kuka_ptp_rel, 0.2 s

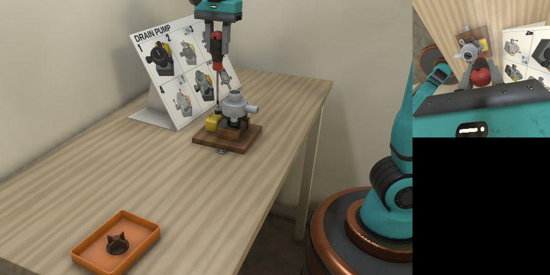R joints -6 -4 94 0 89 116, 613 57 253, 0 1 -100, 94 -35 0, 32. Camera 508 1040 526, 12 -87 -48, -99 -13 0

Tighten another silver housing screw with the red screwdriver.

PTP_REL {A1 0.05, A2 0.06, A3 -0.63, A4 0.07, A5 0.52, A6 10.58}
GRIP(21.8)
